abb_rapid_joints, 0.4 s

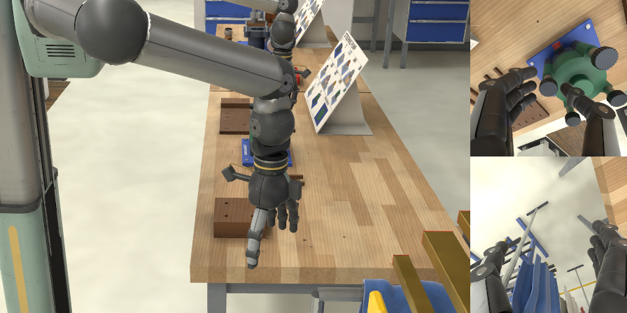R joints 104 66 -124 103 -67 2 61, 477 -413 191, 1 2 -100, 43 90 3, 122, tips 0 -71 144, 23 69 147, 0 69 147, -23 69 147. L joints 71 57 -82 74 -80 -8 159, 550 448 151, 0 0 -100, -60 -80 0, 35, tips 0 27 145, 23 -25 146, 0 -26 147, -23 -26 147. Torso joints 919. Base. Camera 415 -1407 806, 0 91 -41, 100 1 1
T_ROB_R: MoveAbsJ [104.4,65.6,-124.5,102.5,-66.5,2.0,60.9], vmax, fine, tool0;
T_ROB_R: g_MoveTo 122.3;
T_ROB_R: Set_thumb [0.0,-70.6,144.4];
T_ROB_R: Set_index [23.0,68.6,146.7];
T_ROB_R: Set_middle [0.0,69.3,147.1];
T_ROB_R: Set_ring [-23.0,68.7,146.7];
T_ROB_L: MoveAbsJ [71.1,56.6,-81.8,73.6,-79.6,-7.6,158.7], vmax, fine, tool0;
T_ROB_L: g_MoveTo 34.7;
T_ROB_L: Set_thumb [0.0,26.8,144.7];
T_ROB_L: Set_index [23.0,-25.0,146.0];
T_ROB_L: Set_middle [0.0,-25.7,146.6];
T_ROB_L: Set_ring [-23.0,-25.5,146.5];
Set_torso [918.6];
Set_base [0.0,0.0,0.0];

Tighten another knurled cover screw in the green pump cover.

T_ROB_R: g_MoveTo 122.4;
T_ROB_R: Set_thumb [0.0,-70.5,144.5];
T_ROB_R: Set_index [23.0,69.4,147.1];
T_ROB_R: Set_middle [0.0,69.3,147.0];
T_ROB_R: Set_ring [-23.0,68.6,146.8];
T_ROB_L: MoveAbsJ [71.1,56.6,-81.8,73.6,-79.6,-7.6,158.6], vmax, fine, tool0;
T_ROB_L: g_MoveTo 23.9;
T_ROB_L: Set_thumb [0.0,21.8,144.7];
T_ROB_L: Set_index [23.0,-20.4,146.0];
T_ROB_L: Set_middle [0.0,-18.9,146.6];
T_ROB_L: Set_ring [-23.0,-18.8,146.5];
Set_base [-0.1,-0.1,0.0];
